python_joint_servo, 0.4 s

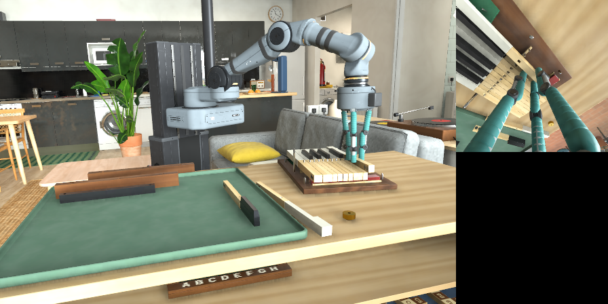R joints 2 -7 57 56 -23 77 25, 715 26 69, 3 -3 -100, 66 75 0, 25. Torso joints 721. Base. Camera 1149 -894 303, -71 68 -21, 70 72 -4
arm.servo_j([0.036, -0.117, 1.001, 0.970, -0.409, 1.342, 0.435])
arm.gripper.move(0.025)
torso.move(0.721)
base.move(0.000, 0.000, 0.000)

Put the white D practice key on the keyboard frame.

arm.servo_j([0.038, -0.117, 1.006, 0.975, -0.403, 1.330, 0.439])
arm.gripper.move(0.015)
